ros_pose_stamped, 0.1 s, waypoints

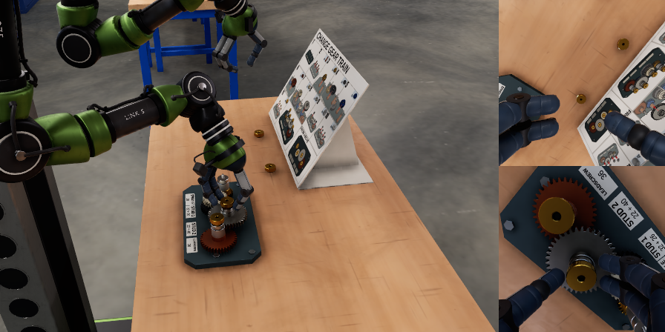R 355 -108 83, -1 0 -100, -79 61 1, 32, tips 0 -25 146, 12 24 146, -12 24 146. L 419 203 252, 0 0 -100, 85 52 0, 38, tips 0 28 130, 12 -27 130, -12 -27 131. Base. Camera 327 -951 698, 8 84 -53, 99 -10 -2
right_pose: {position: {x: 0.3546, y: -0.1075, z: 0.0829}, orientation: {x: 0.439, y: -0.898, z: -0.001, w: 0.006}}
right_gripper: {position: 0.0323}
right_thumb: {thumb_x: 0.0000, thumb_y: -0.0253, thumb_z: 0.1455}
right_index: {index_x: 0.0115, index_y: 0.0241, index_z: 0.1464}
right_middle: {middle_x: -0.0115, middle_y: 0.0242, middle_z: 0.1465}
left_pose: {position: {x: 0.4187, y: 0.2025, z: 0.2516}, orientation: {x: 0.490, y: 0.872, z: 0.000, w: 0.000}}
left_gripper: {position: 0.0376}
left_thumb: {thumb_x: 0.0000, thumb_y: 0.0279, thumb_z: 0.1297}
left_index: {index_x: 0.0115, index_y: -0.0267, index_z: 0.1304}
left_middle: {middle_x: -0.0115, middle_y: -0.0269, middle_z: 0.1308}
base: {forward: 0.0000, left: 0.0000, turn_left: 0.000}

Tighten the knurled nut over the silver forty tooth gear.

right_pose: {position: {x: 0.3544, y: -0.1077, z: 0.0830}, orientation: {x: 0.667, y: -0.745, z: 0.002, w: 0.000}}
right_gripper: {position: 0.0324}
right_thumb: {thumb_x: 0.0000, thumb_y: -0.0247, thumb_z: 0.1454}
right_index: {index_x: 0.0115, index_y: 0.0243, index_z: 0.1464}
right_middle: {middle_x: -0.0115, middle_y: 0.0237, middle_z: 0.1464}
left_pose: {position: {x: 0.4185, y: 0.2025, z: 0.2518}, orientation: {x: 0.492, y: 0.871, z: 0.001, w: -0.001}}
left_gripper: {position: 0.0373}
left_thumb: {thumb_x: 0.0000, thumb_y: 0.0276, thumb_z: 0.1299}
left_index: {index_x: 0.0115, index_y: -0.0259, index_z: 0.1306}
left_middle: {middle_x: -0.0115, middle_y: -0.0269, middle_z: 0.1306}
